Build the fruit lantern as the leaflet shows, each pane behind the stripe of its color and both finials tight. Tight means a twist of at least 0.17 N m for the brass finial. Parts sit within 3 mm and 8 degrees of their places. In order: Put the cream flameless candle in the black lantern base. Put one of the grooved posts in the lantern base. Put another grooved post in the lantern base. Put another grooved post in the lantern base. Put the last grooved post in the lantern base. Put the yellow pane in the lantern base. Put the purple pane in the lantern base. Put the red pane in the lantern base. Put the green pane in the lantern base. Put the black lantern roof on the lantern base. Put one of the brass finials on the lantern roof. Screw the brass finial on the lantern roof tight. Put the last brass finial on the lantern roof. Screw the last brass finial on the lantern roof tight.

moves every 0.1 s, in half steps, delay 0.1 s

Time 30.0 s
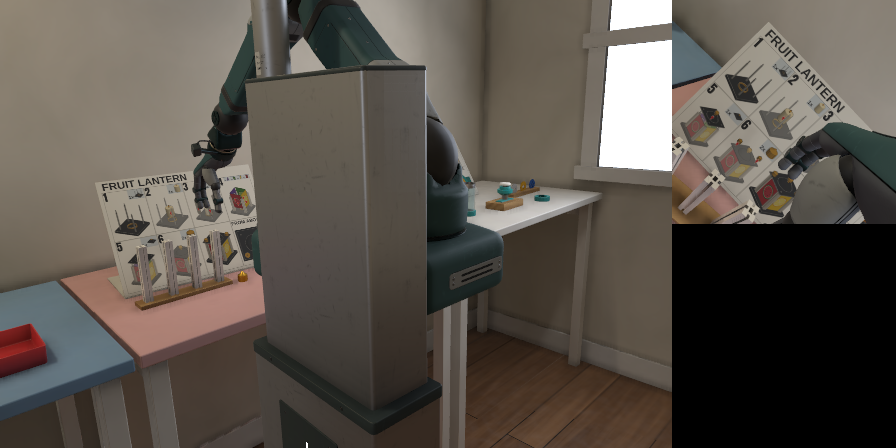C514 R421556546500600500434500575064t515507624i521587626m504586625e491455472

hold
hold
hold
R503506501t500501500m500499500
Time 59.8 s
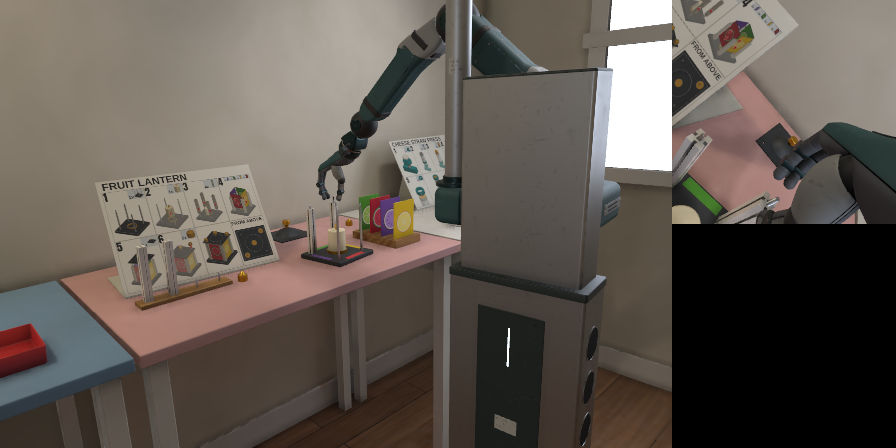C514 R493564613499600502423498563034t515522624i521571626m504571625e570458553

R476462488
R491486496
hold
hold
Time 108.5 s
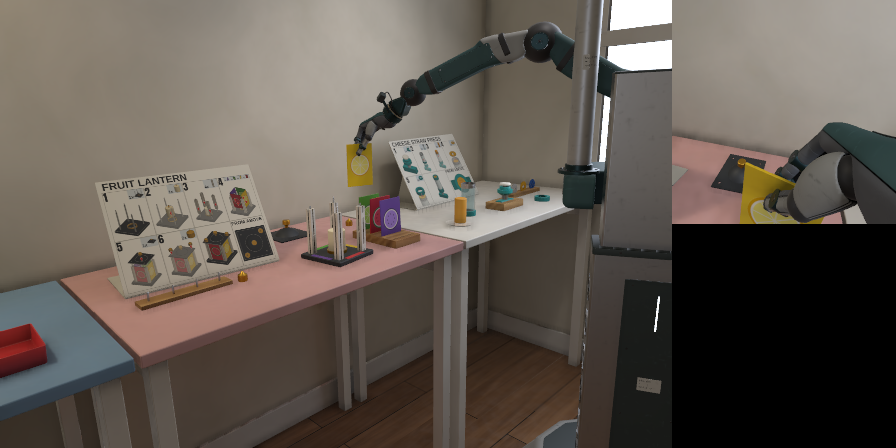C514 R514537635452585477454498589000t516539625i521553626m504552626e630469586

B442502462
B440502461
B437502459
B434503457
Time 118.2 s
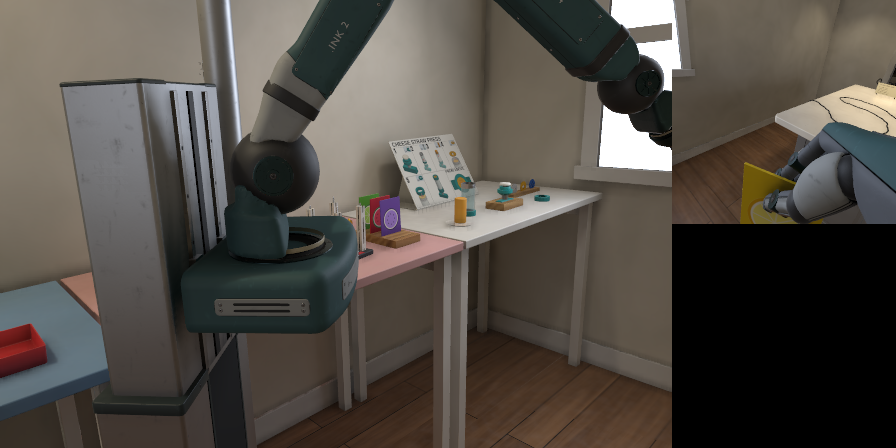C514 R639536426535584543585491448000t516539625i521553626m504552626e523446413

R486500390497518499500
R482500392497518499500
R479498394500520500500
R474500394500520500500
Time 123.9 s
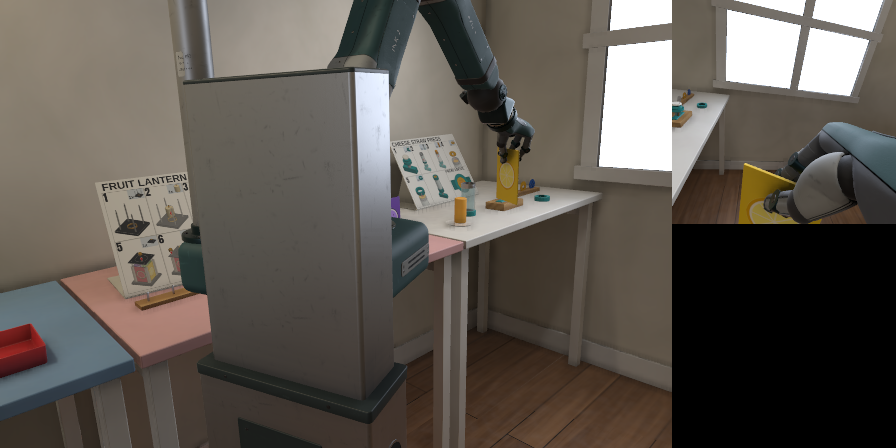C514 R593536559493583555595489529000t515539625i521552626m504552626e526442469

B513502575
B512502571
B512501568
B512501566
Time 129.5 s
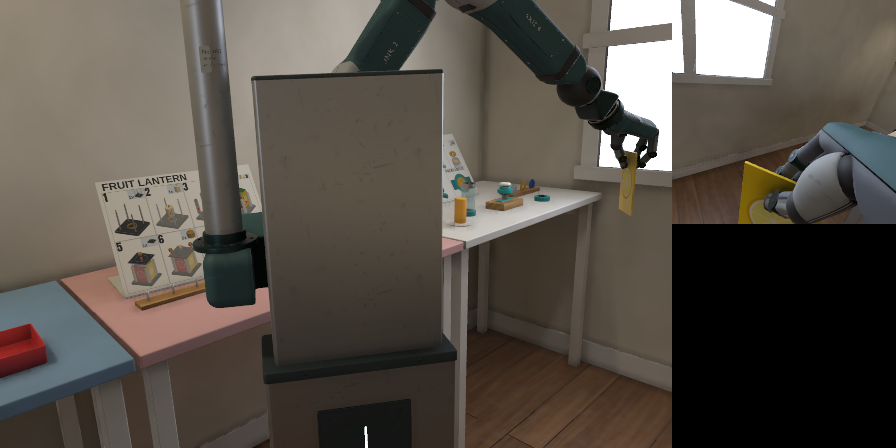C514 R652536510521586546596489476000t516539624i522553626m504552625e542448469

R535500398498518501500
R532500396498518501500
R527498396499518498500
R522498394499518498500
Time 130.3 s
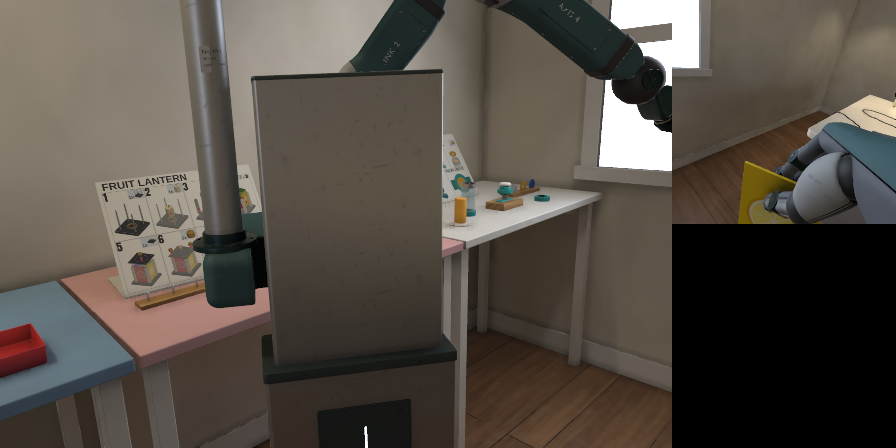C514 R664536467532587538587489452000t516539624i522553626m504552625e546450457

R505498396500518500500
R501498411499514498500
R500498435497510499500
R499500464
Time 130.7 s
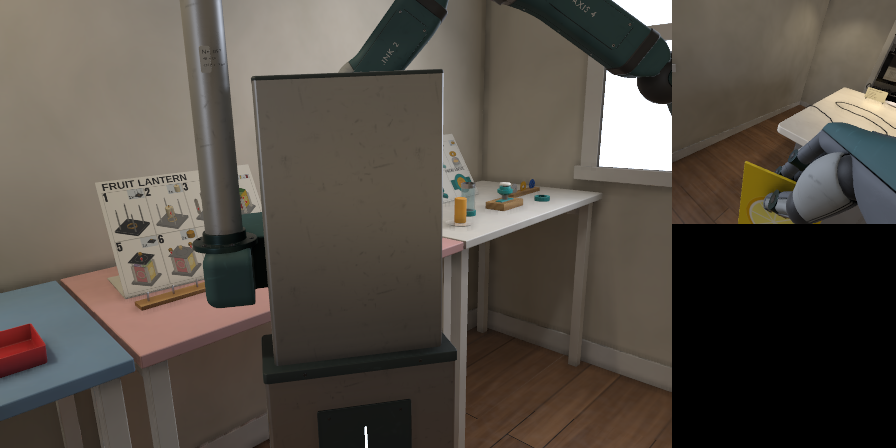C514 R666536445536587533580489442000t516539624i522553626m504552625e547451450

hold
hold
hold
B500500501
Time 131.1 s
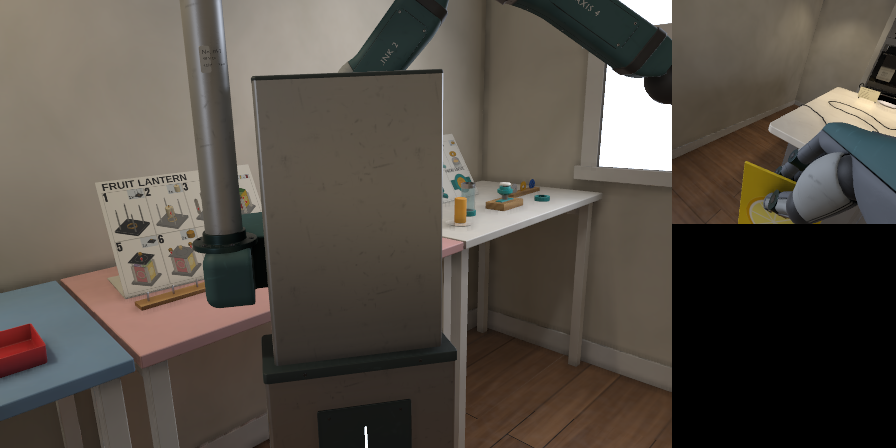C514 R666536442536587532580488441000t516539624i522553626m504552625e547451450

B500500505
B500500512
B500500519
B500500524
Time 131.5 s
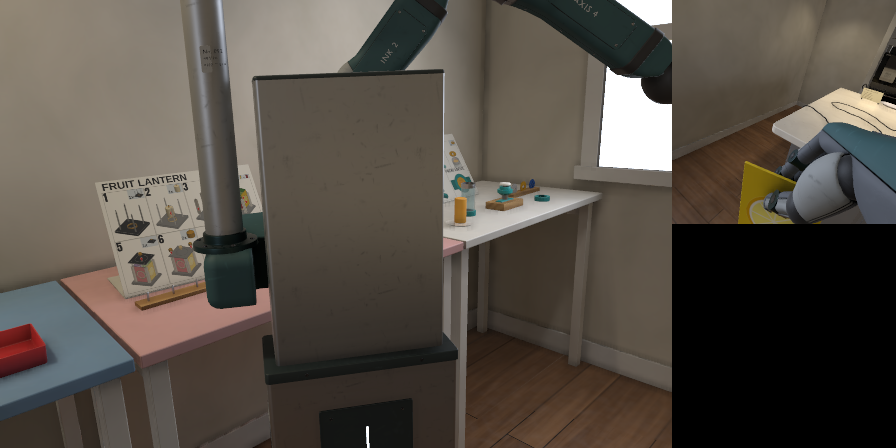C514 R666536448535587533582488443000t516539624i522553626m504552625e546451451

B500500530
B500500536
B500500541
R499500503t501509497i499493497m500497499 B500500546
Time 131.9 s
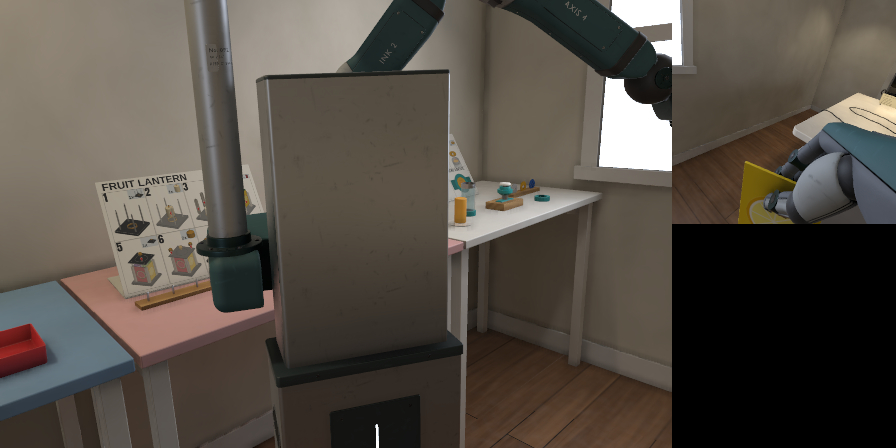C514 R664536465532587537587488452000t516539624i522553626m504552625e545451456

B500500552
B500500557
B500500561
R500498500 B500500565
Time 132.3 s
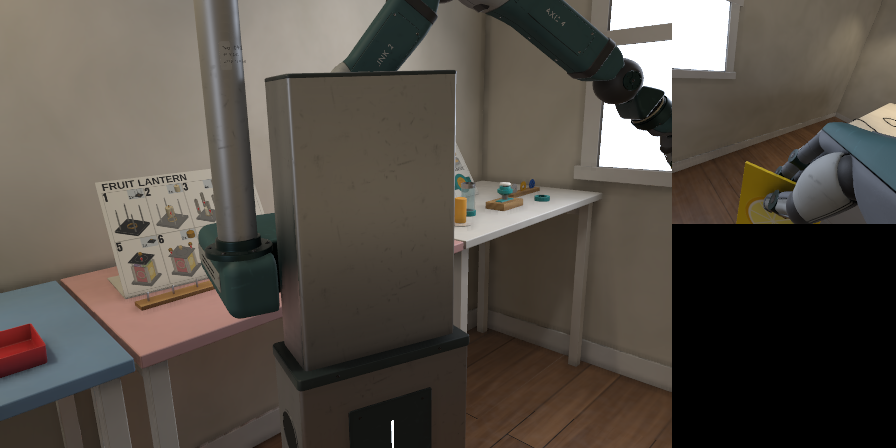C514 R658536492525587542594488467000t516539624i521552625m504552626e542451464

B500500570
B499500573
R499500503 B499500576
B500500579
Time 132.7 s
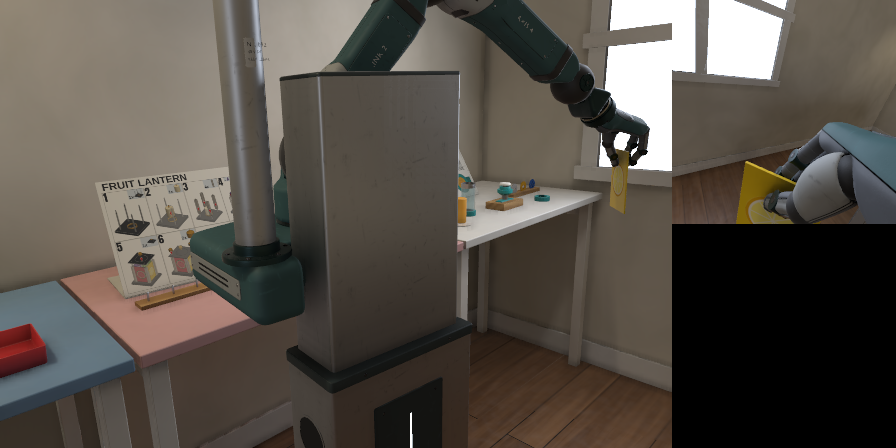C514 R646536521517587545598488485000t516539624i521552625m504552626e538451470

B500500582
R498500501500500500500 B500500583
B500500585
B500500586
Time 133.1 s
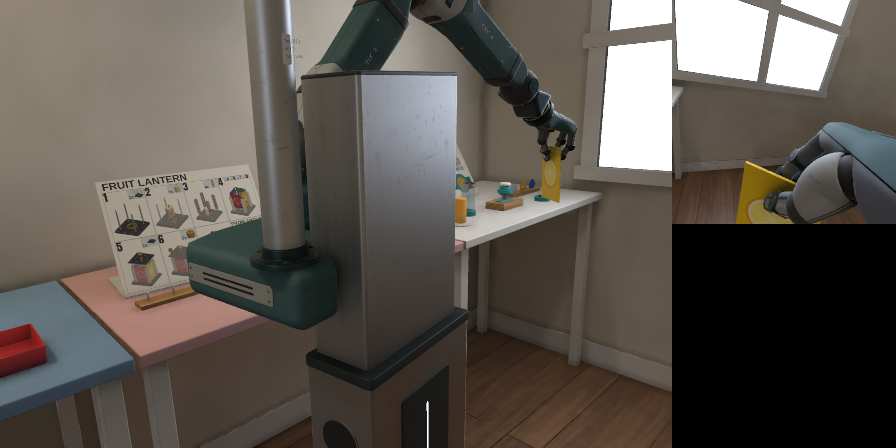C514 R619536558504587549599489512000t516539624i521552625m504552626e528451481

B500500587
B500500588
B500500587
B499500587
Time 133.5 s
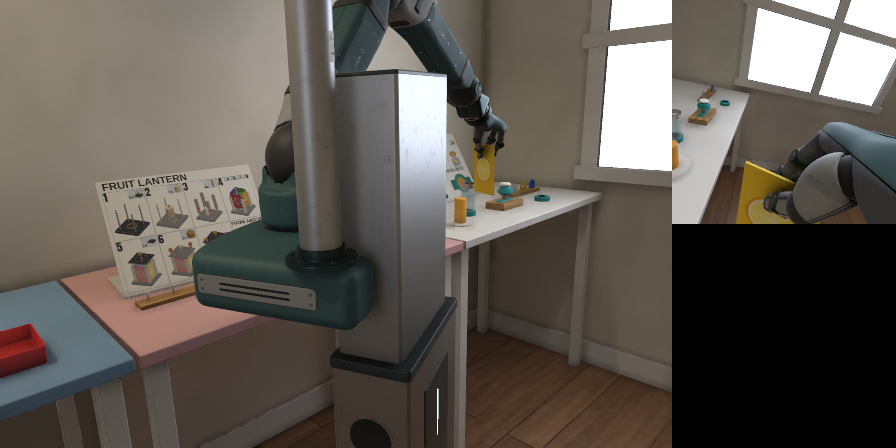C514 R589536582493587548593489534000t516539624i521552625m504552626e519451485

B499500586
B500500584
B500500582
B500500580
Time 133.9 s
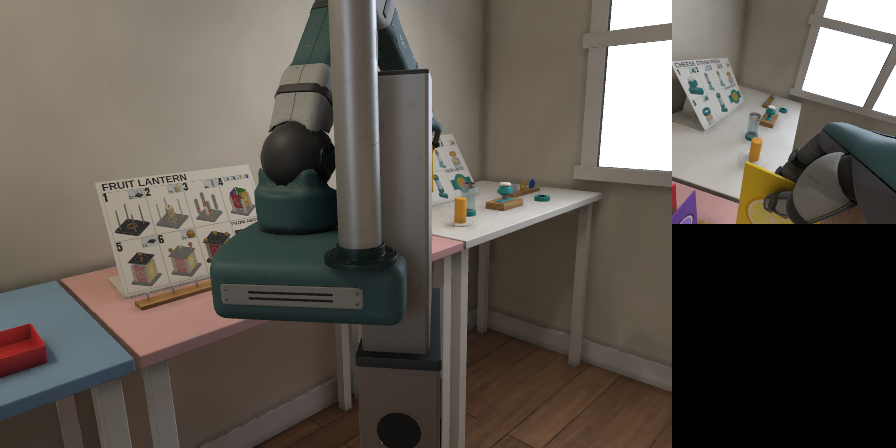C514 R546536602480587544580489559000t516539624i521552625m504552626e505451490

B500500577
B500500574
B500500570
B500500566
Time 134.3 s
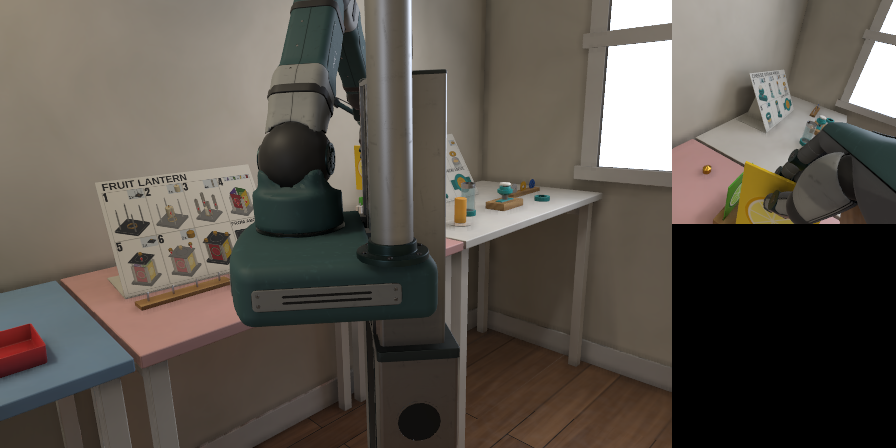C514 R509536608470587539565489575000t516539624i521552625m504552626e494451490

B500500562
R500498500 B500500558
B500500553
B499500548
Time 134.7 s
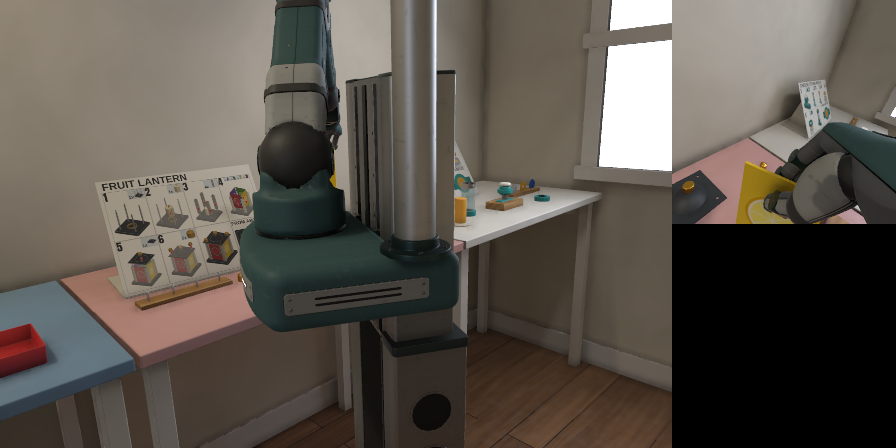C514 R483536608465587534552489585000t516539624i521552625m504552626e487451489

R502500499 B499500542
B500500537
B500500531
B500500525
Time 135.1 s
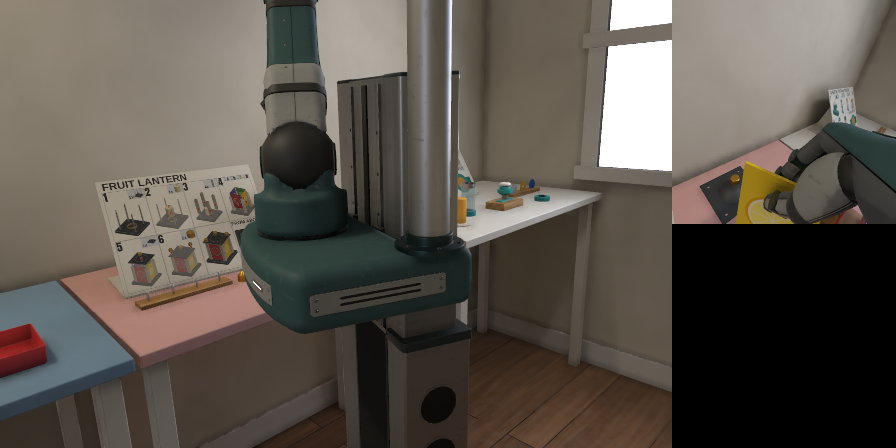C514 R464536605461587529542489590000t516539624i521552625m504552626e482451487

B500500519
R503500501 B500500513
B500500507
Ri499494498m501496498 B501500498
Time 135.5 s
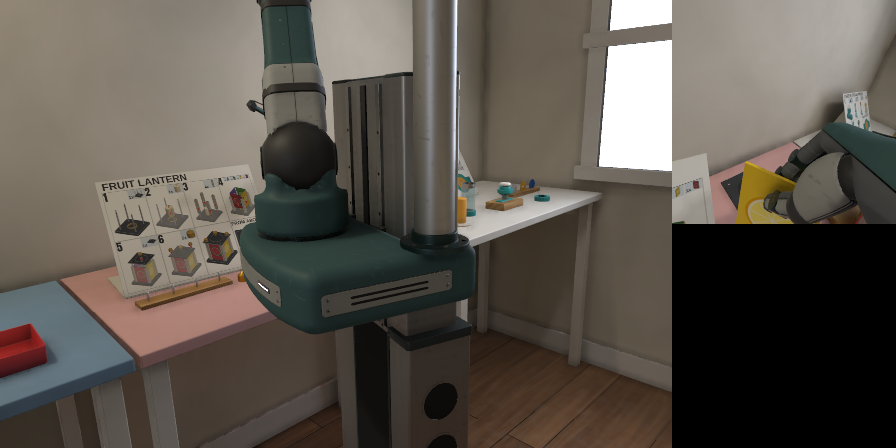C514 R455536603460587527537488592000t516539624i521552625m504552626e479451486

B503500483
B505500465
R502498499 B508500449
R503498501 B510500438
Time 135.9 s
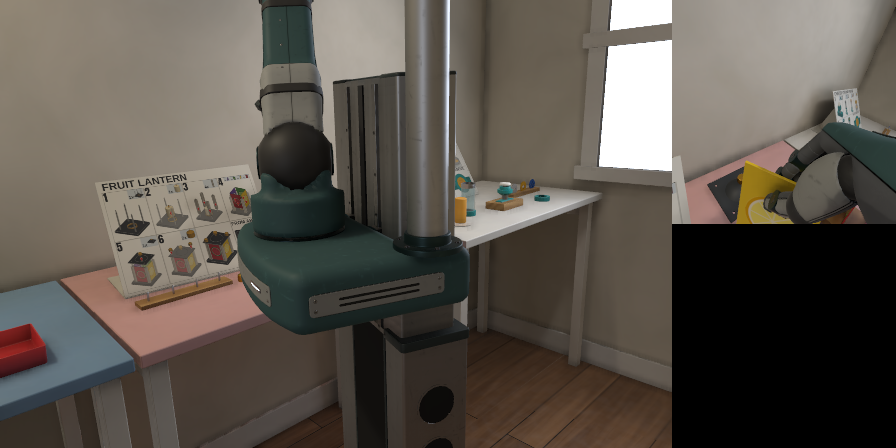C514 R465536605462587530543488590000t516539624i521553626m505552626e480451486

R503500501 B511500432
B510500433
B509500441
B507500454
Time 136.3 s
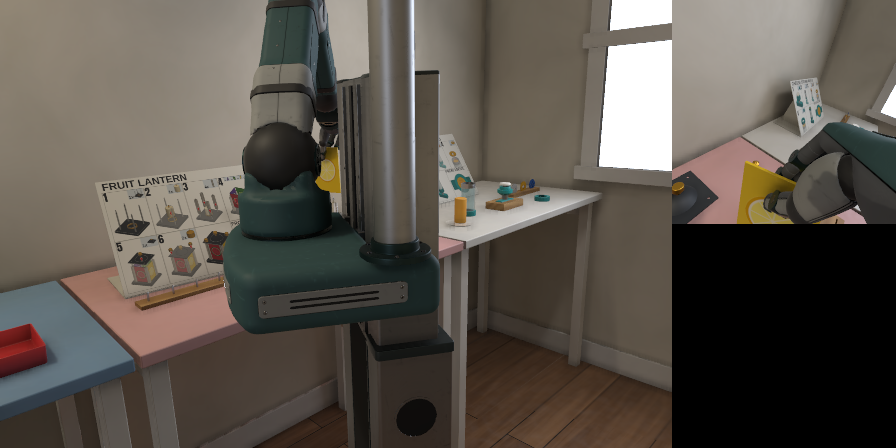C514 R493536607468587536559488580000t516539624i521553626m505552626e485451487

R499500498500500500500 B505500470
R497500499
hold
R500498500
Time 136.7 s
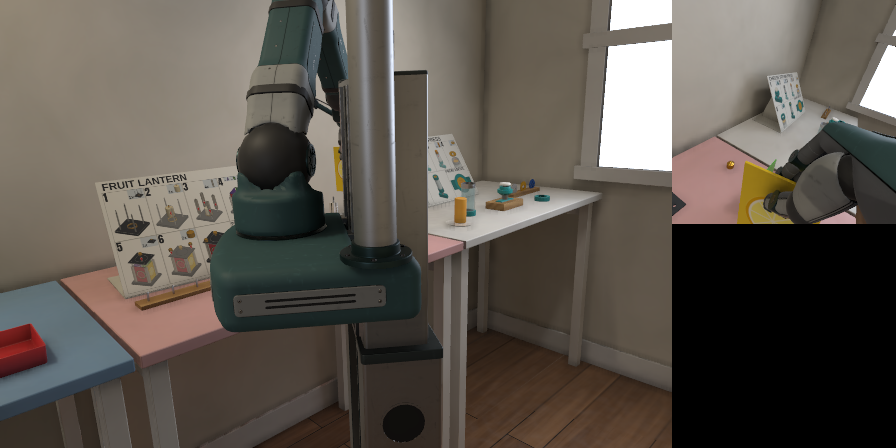C514 R503536606471587539565489575000t516539624i521553626m505552626e487451488

R500498500
hold
hold
hold
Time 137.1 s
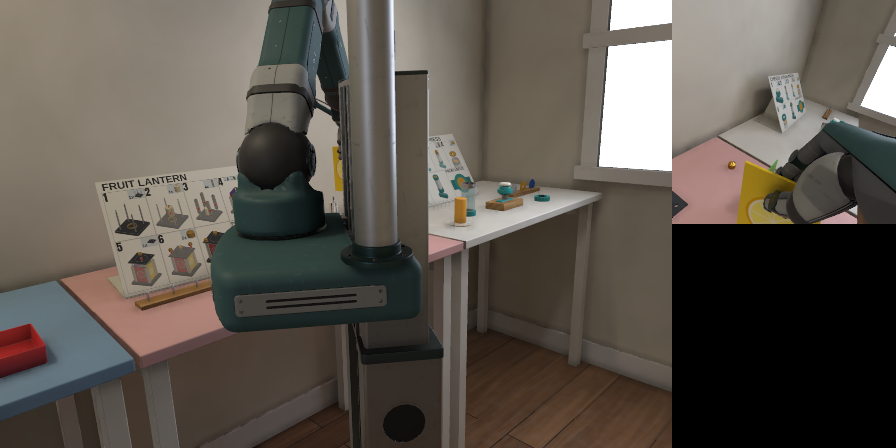C514 R503536606471587539565489575000t516539624i521553626m505552626e487451488

R500504500
R496524502496498497500
R491542505495494496500
R493538504496496497500
R498520501
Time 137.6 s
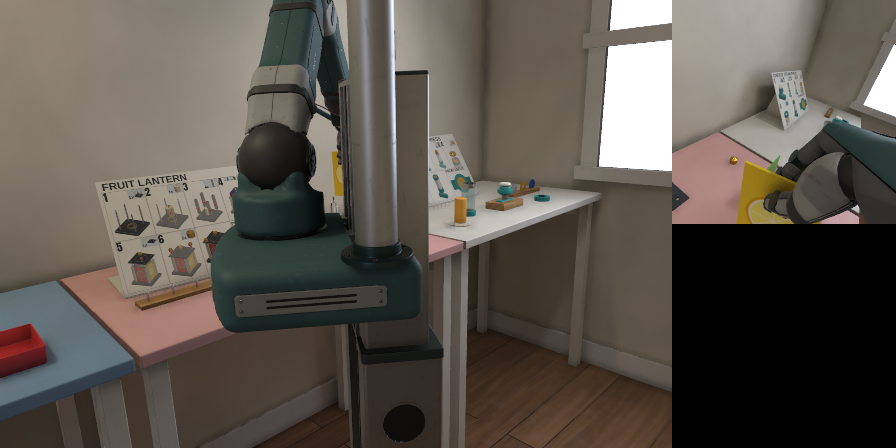C514 R502542607471589536563489577000t516539624i521553626m505552626e487453491

R499508498
hold
R498504501
hold
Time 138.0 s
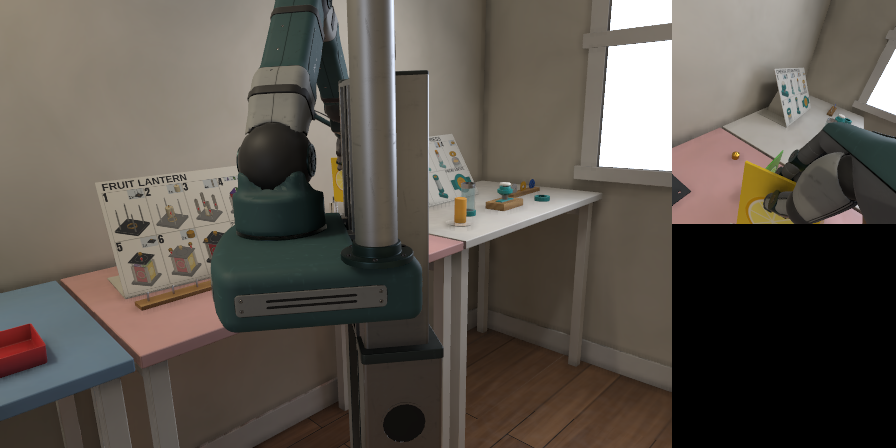C514 R502543607471589536563489577000t516539624i521553626m505552626e487453491

hold
hold
R502500499
R502500499499500498500
R502502499
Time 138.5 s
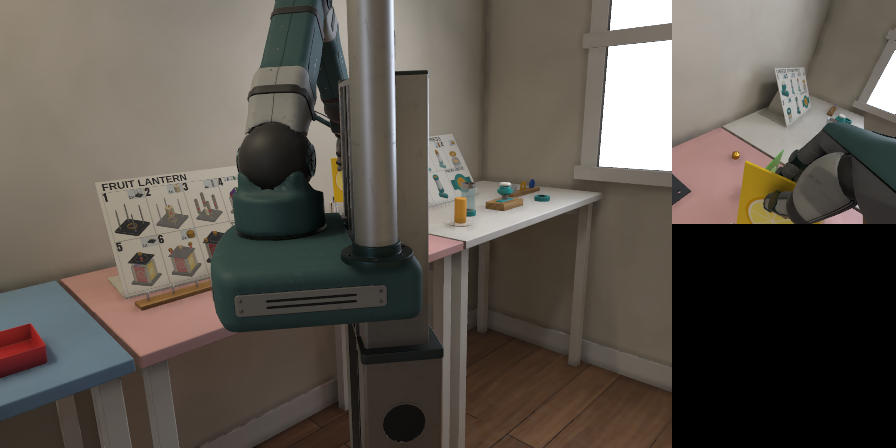C514 R502544607471589536563489577000t516539624i521553626m505552626e487454492

R500506500
R500508500500500500500
R500510500
R500510500
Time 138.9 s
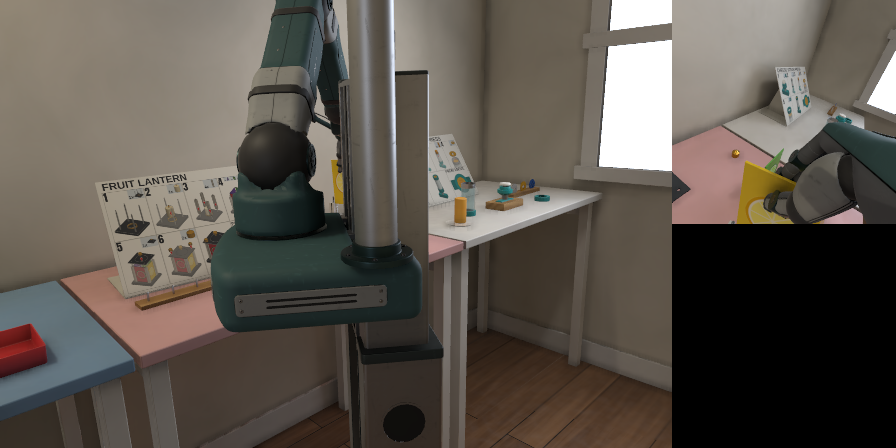C514 R502545607471589535562489577000t516539624i521553626m505552626e487454492

R500510500
hold
hold
R499500498
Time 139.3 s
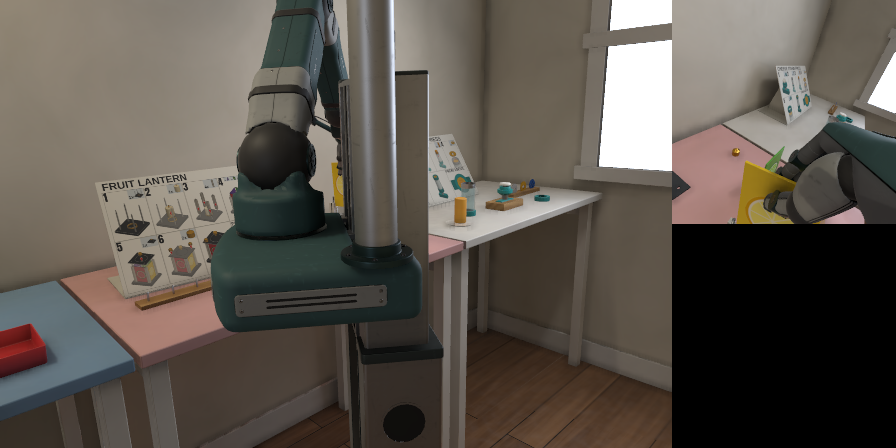C514 R502547607471589535562489577000t516539624i521553626m505552626e488455493

hold
R500500500
R502506499
R502514499
R502526499
R503536496
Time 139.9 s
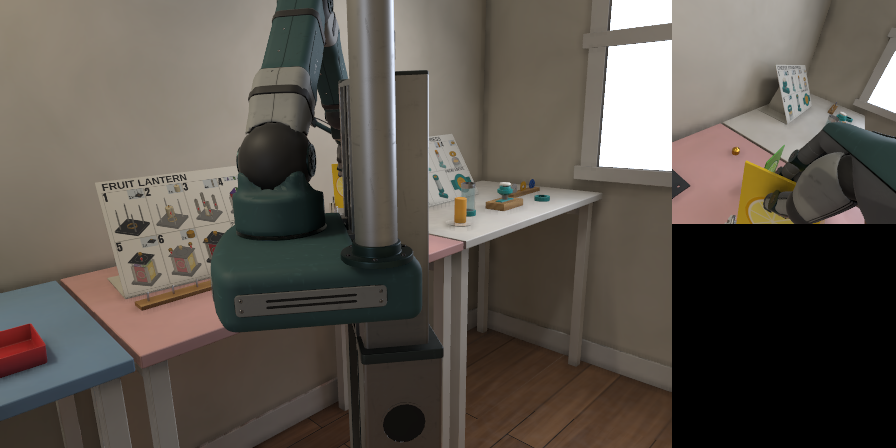C514 R502549606471589535562489577000t516539624i521553626m505552626e488456494

R504546495
R505552497
R505558497500502500500
R504558498
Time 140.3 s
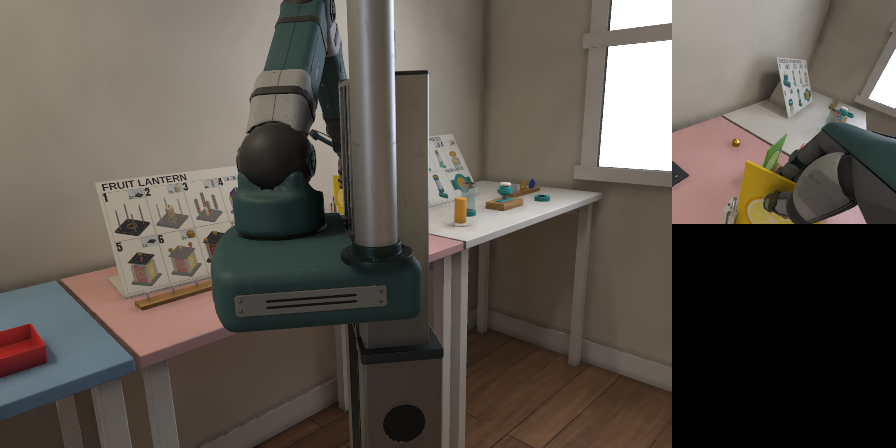C514 R503558606472589535563489577000t516539624i521553626m505552626e489459497

R501560497
R501560497
R502550499
R502536499
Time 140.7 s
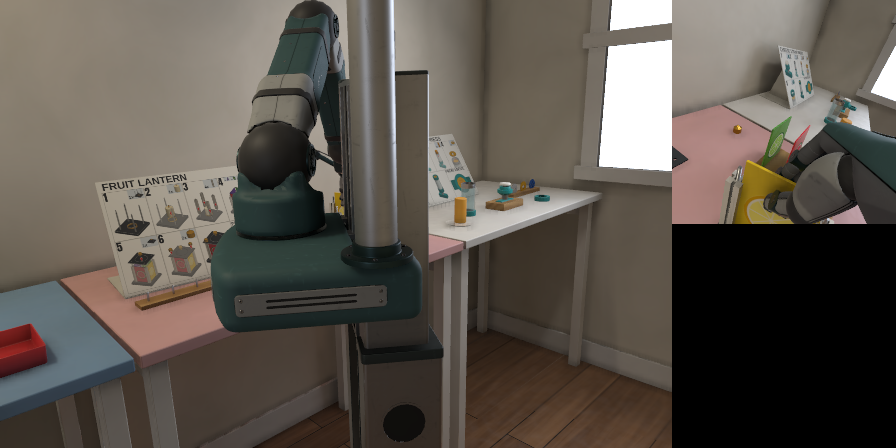C514 R503572606472589535563490577000t516539624i521553626m505552626e490467504

R500522500
R500516500
R500508500
R500504500
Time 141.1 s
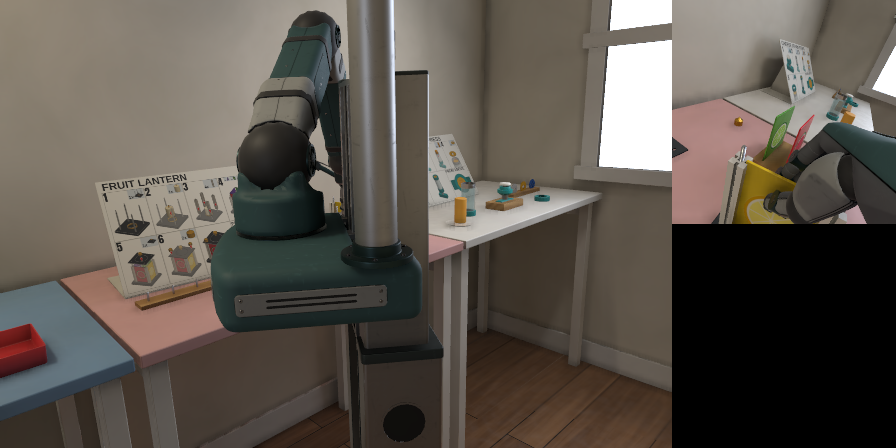C514 R503577606472589536563489577000t516539624i521553626m505552626e491469506

R500502500
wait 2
Rt501505499i500497499m500498499
Rt500499500i500499500m500499500
Rt500498500i500502500m500502500
Rt500496500i500505500m500505500
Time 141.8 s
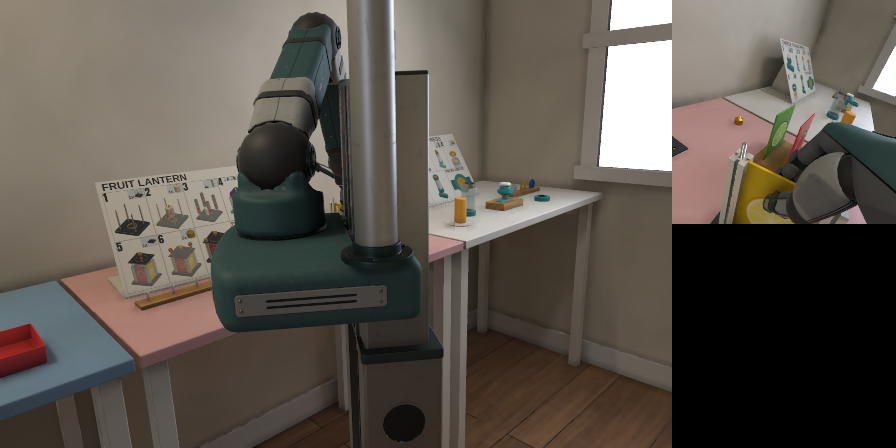C514 R503577606472589536563489577000t516538625i521553626m505552626e491469506

Rt500490499i500512499m500512500
R500500500500500500500i500511500m500511500
Rt499495500i500507500
hold
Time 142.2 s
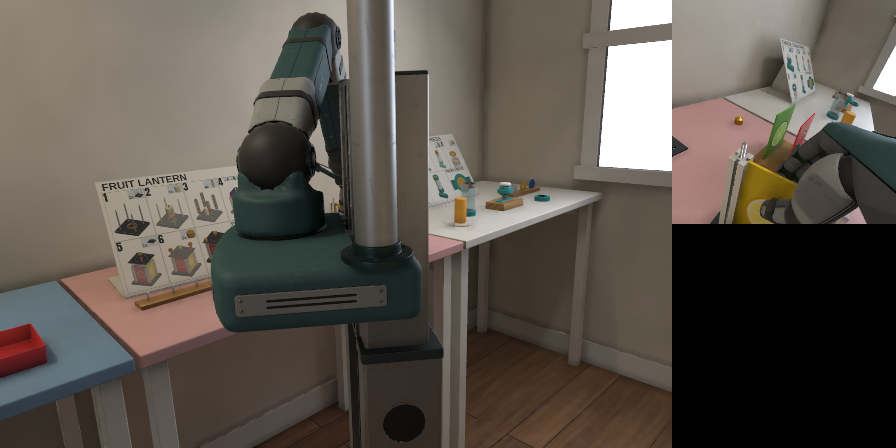C514 R503577606472589536563489577020t516529624i521564625m505564626e491469506

R500486500
R500460500
R499430498
R496406497
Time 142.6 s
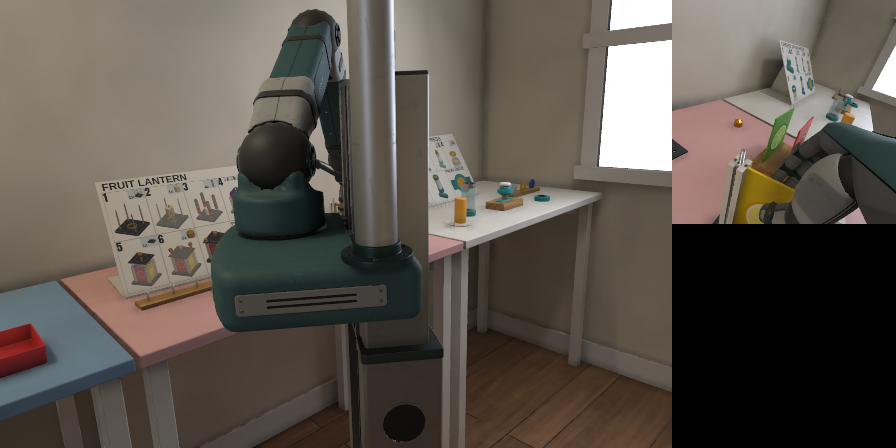C514 R503572606472589536563489577021t515529625i521565626m505565626e490465502

R473414496499498503500
R438444494498494505500
R410474491498490505500
R396494486499490507500
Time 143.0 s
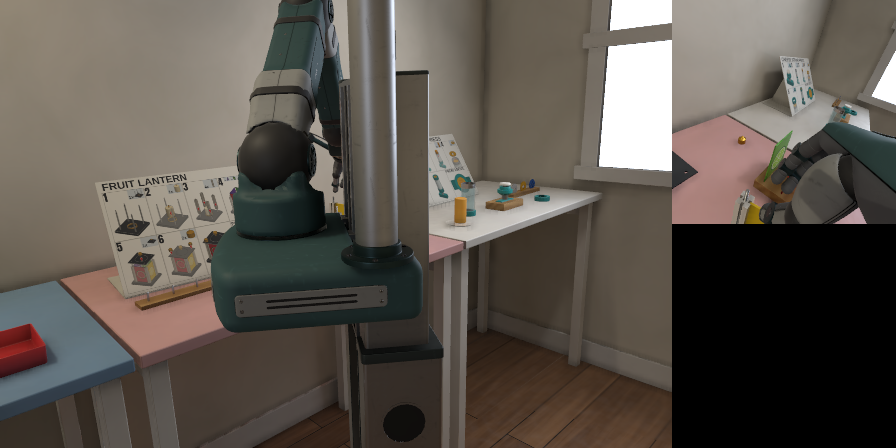C514 R497557605469589535562491578021t515529625i521565626m505565626e487458496

R393502481498490510500
R391502477497490508500
R392502475497488508500
R394502474497488508500
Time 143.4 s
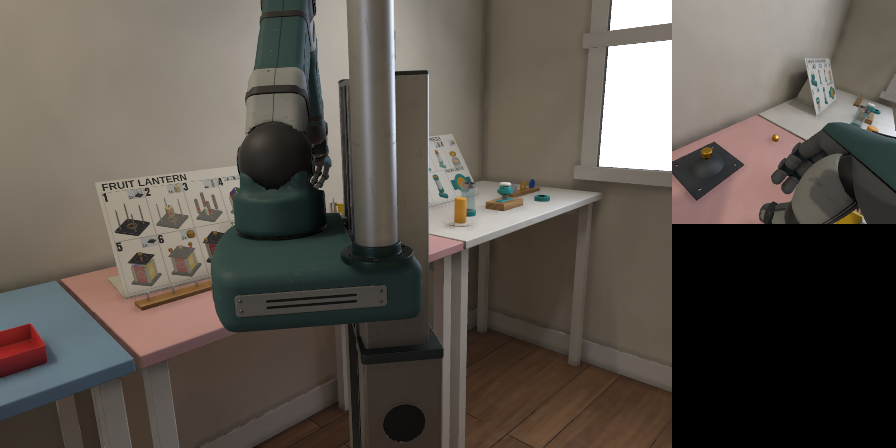C514 R472557600461587531555495583021t515529625i521565626m505565626e477454493

R406500475497490508500
R425500478497492506500
R453502484
R478502493499498503500
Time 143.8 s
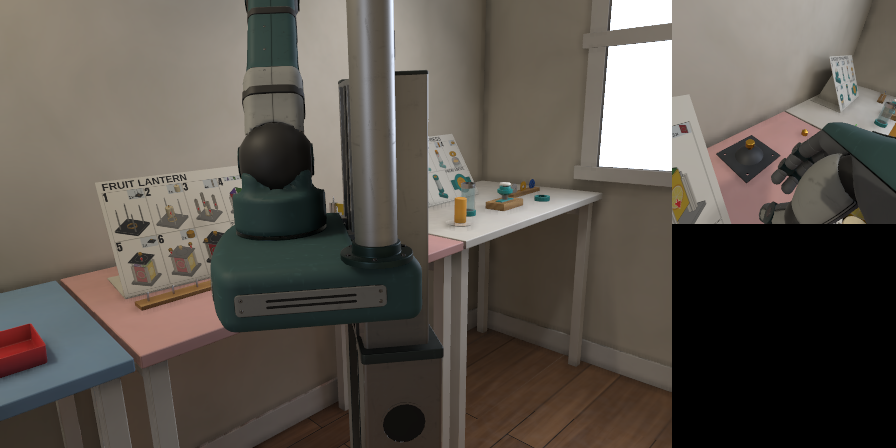C514 R456557595455585527550499587021t515529625i521565626m505565626e473453492

hold
hold
hold
B499500500
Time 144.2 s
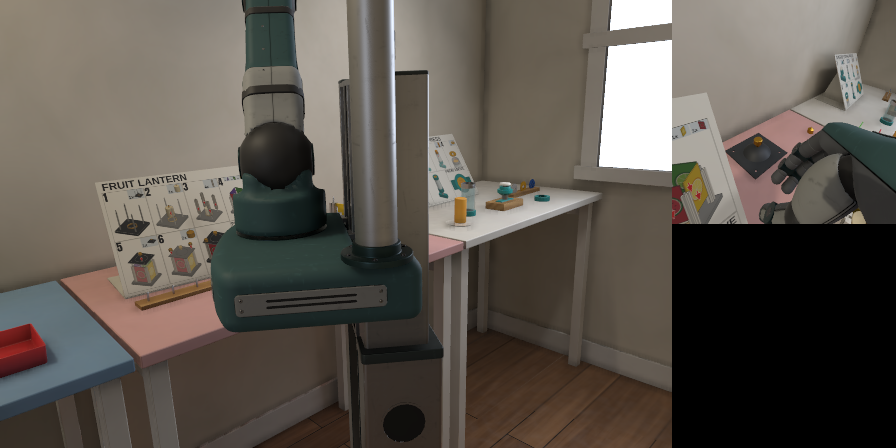C514 R453557595454585526549500587021t515529625i521565626m505565626e472453492

B496500502
B492500505
B487500509
B483500512
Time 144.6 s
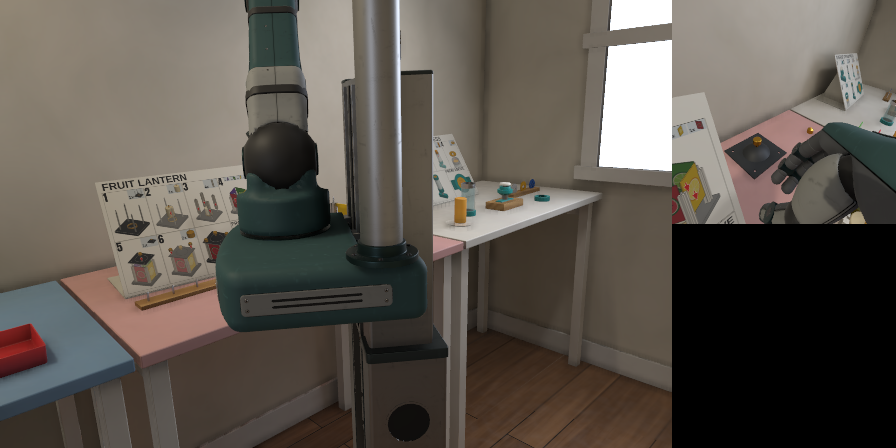C514 R454557595454585526549500587021t515529625i521565626m505565626e473453492

B479500515
B475499518
B470499521
R499500498 B466499522
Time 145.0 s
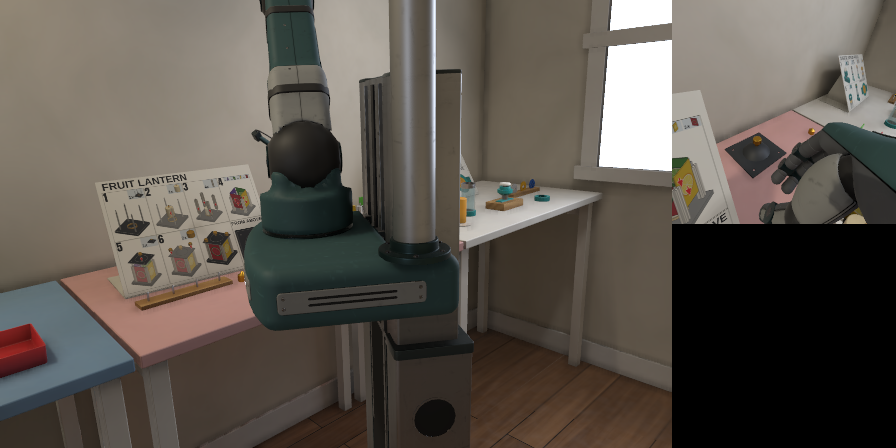C514 R457557594453585524545500589021t515529625i521565626m505565626e480453492

B462499523
B458499526
B455499528
B452498531
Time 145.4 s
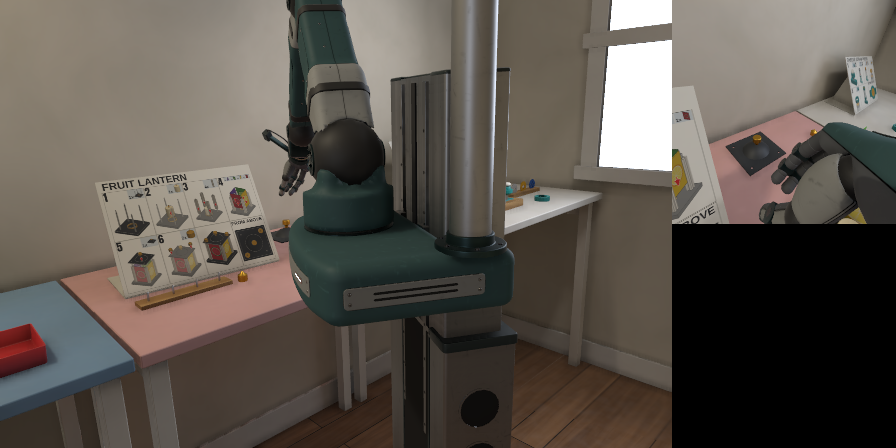C514 R463557593451585520537500593021t515529625i521565626m505565626e496453493

B448498533
B445498533
B442498534
B439498537
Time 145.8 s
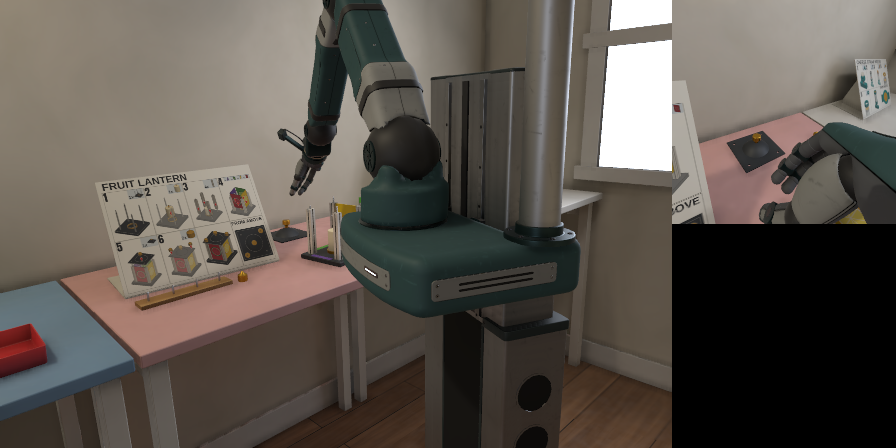C514 R471557592449585515528500596021t515529625i521565626m505565626e513453497

B436498539
B434497541
B431497543
B430497542
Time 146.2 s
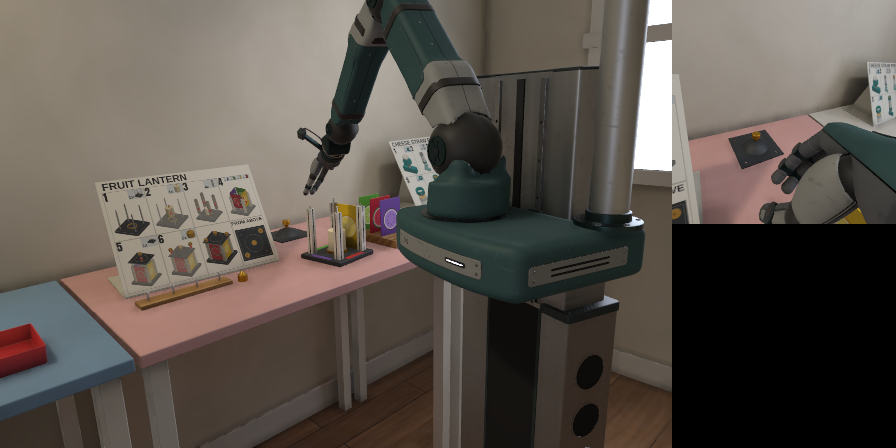C514 R479557593448585509517500599021t515529625i521565626m505565626e528453501

B428497543
B427497544
B425497545
B425496546
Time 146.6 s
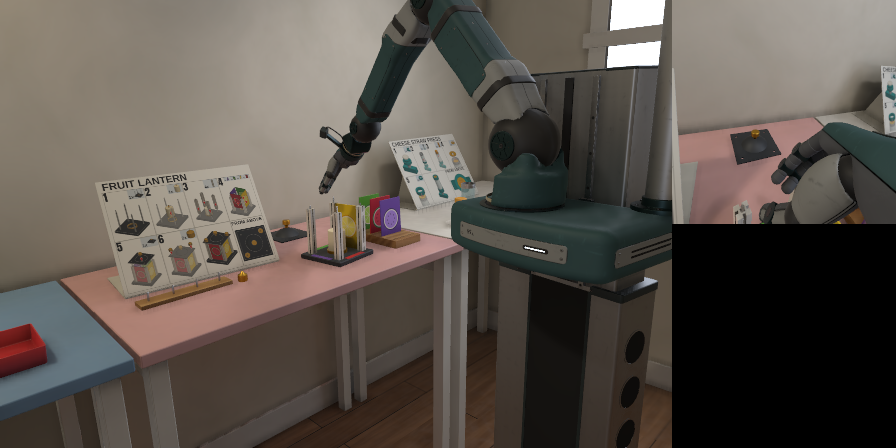C514 R489557595447585502504500600021t515529625i521565626m505565626e550453510

B424496547
R497500499 B423496546
B423497545
B423496546
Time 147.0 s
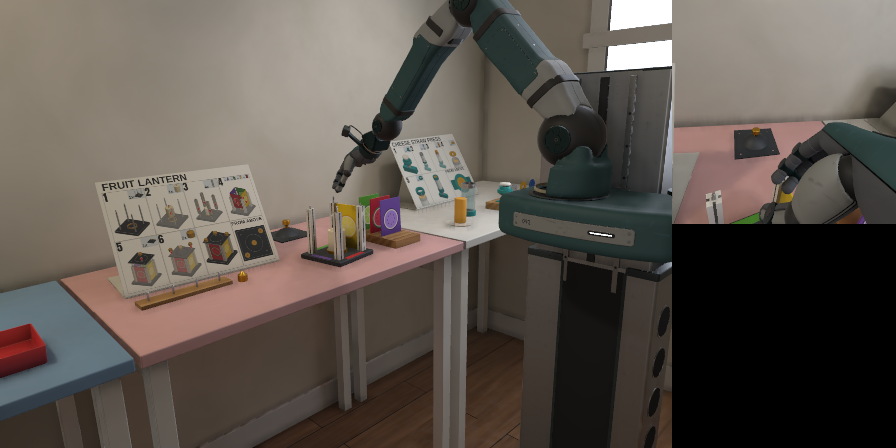C514 R499557598447585494489500599021t515529625i521565626m505565626e572453523

B423496547
B423496546
B425497544
B426497545
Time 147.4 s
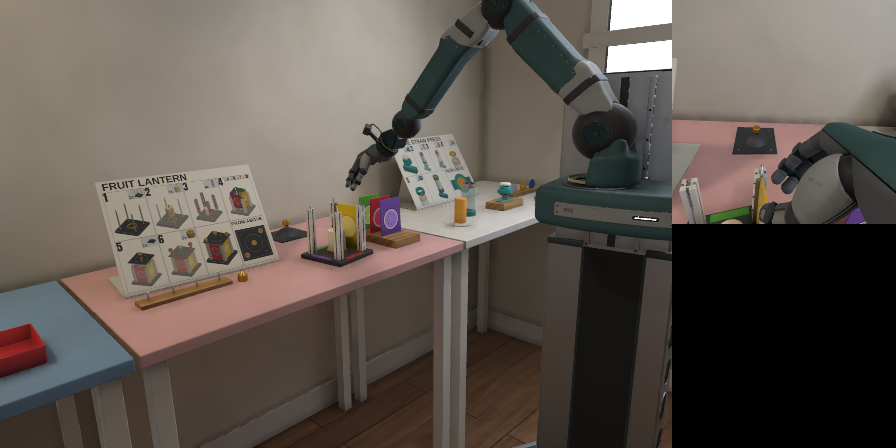C514 R509557603449585487476500597021t515529625i521565626m505565626e592453539

B427496545
R500500500 B428496544
B430497541
B432497539
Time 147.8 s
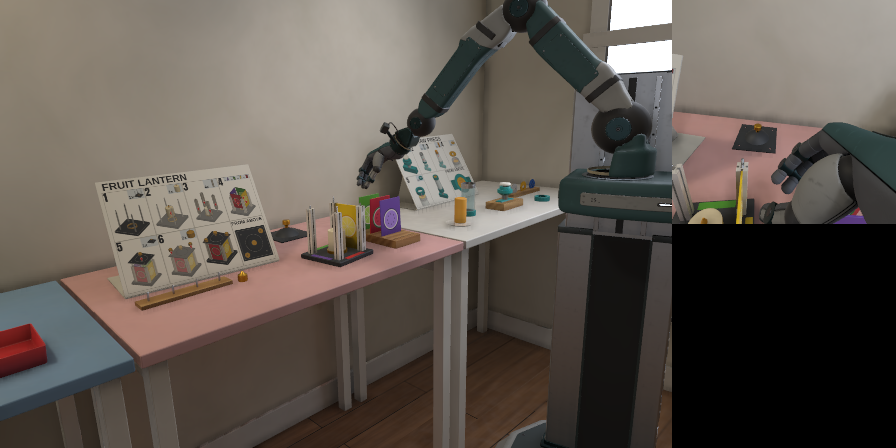C514 R518557609451585480463500593021t515529625i521565626m505565626e608453557

B435497540
B437497538
B440497536
B442498534
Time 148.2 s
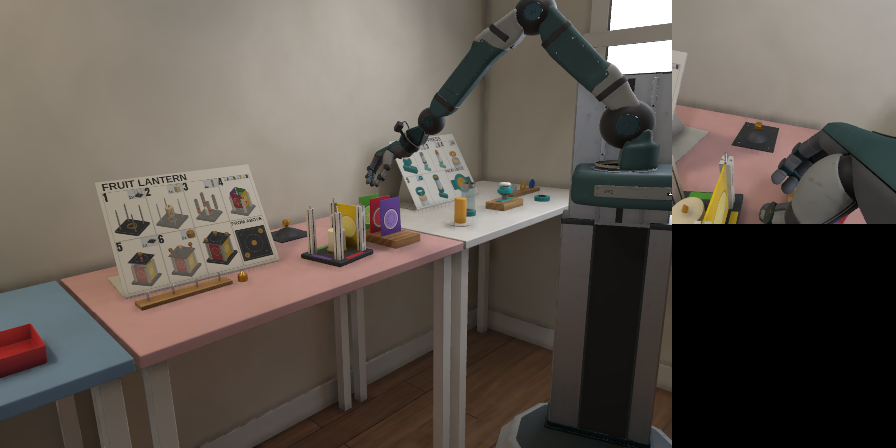C514 R525557615454585475452500588021t515529625i521565626m505565626e621453575

B445498531
R500500500 B448498530
B452498528
B456499525
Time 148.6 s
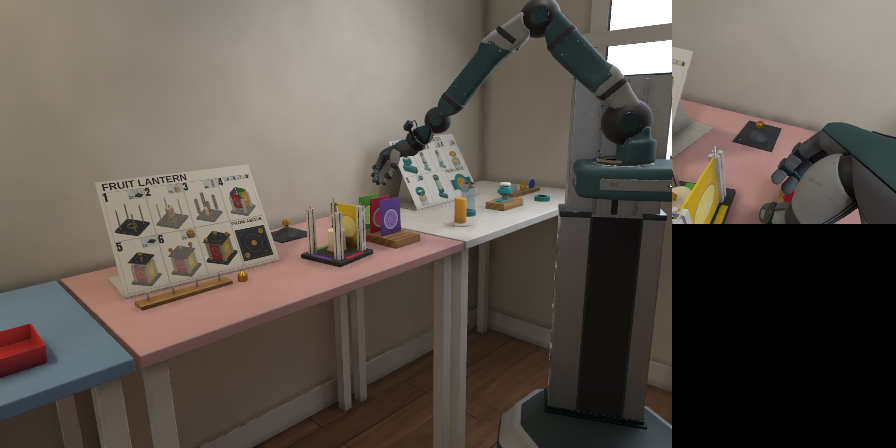C514 R530557621456585470443500582021t515529625i521565626m505565626e630453591

B459499522
B463499521
B467499519
R498500501 B471499516
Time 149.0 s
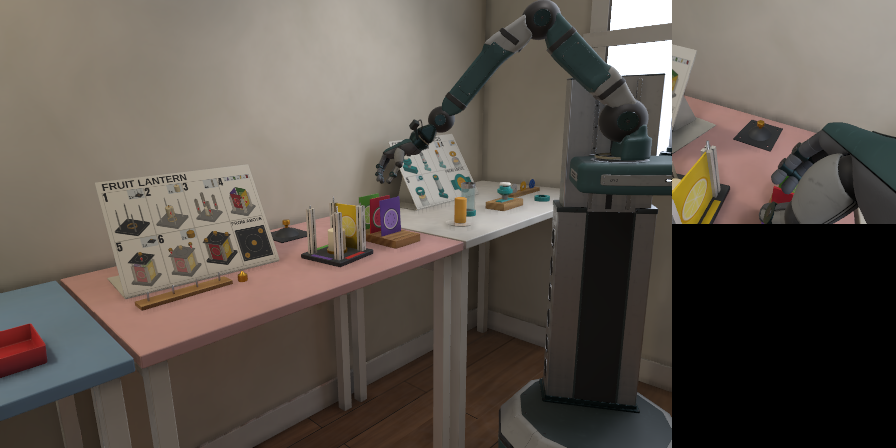C514 R534557625459585467437500578021t515529625i521565626m505565626e636453603

B475499513
B479500509
B483500507
B487500507
